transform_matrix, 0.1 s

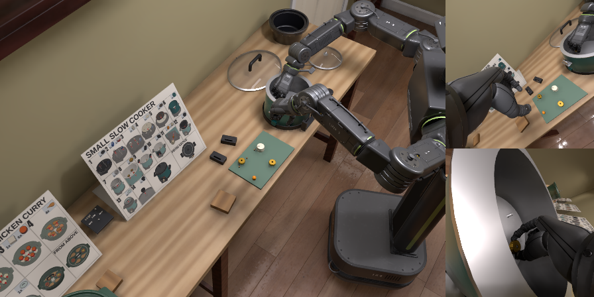R 585 -136 67, 27 -4 -96, 18 98 1, 5, tips 1 25 105, 25 49 106, 6 36 59, -8 34 54, -18 32 49. L 563 199 320, -1 -1 -100, -87 49 0, 20, tips 13 -17 104, 13 -62 105, 6 -37 62, -9 -34 55, -19 -34 49. Base. Camera 569 1144 1399, 12 -59 -80, -98 -19 0
right matrix: -0.946 0.184 0.267 0.585 0.179 0.983 -0.043 -0.136 -0.270 0.007 -0.963 0.067; gripper: 0.005; thumb: 0.001 0.025 0.105; index: 0.025 0.049 0.106; middle: 0.006 0.036 0.059; ring: -0.008 0.034 0.054; little: -0.018 0.032 0.049
left matrix: -0.494 -0.870 -0.006 0.563 -0.869 0.494 -0.006 0.199 0.008 0.002 -1.000 0.320; gripper: 0.020; thumb: 0.013 -0.017 0.104; index: 0.013 -0.062 0.105; middle: 0.006 -0.037 0.062; ring: -0.009 -0.034 0.055; little: -0.019 -0.034 0.049
base: 0.000 0.000 0.000

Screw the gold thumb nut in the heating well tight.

right matrix: -0.946 0.185 0.268 0.585 0.180 0.983 -0.045 -0.136 -0.271 0.006 -0.962 0.066; gripper: 0.000; thumb: 0.012 0.034 0.103; index: 0.019 0.040 0.102; little: -0.017 0.033 0.048
left matrix: -0.494 -0.870 -0.006 0.563 -0.869 0.494 -0.007 0.199 0.009 0.001 -1.000 0.320; thumb: 0.014 -0.016 0.104; index: 0.014 -0.061 0.105; little: -0.018 -0.034 0.049
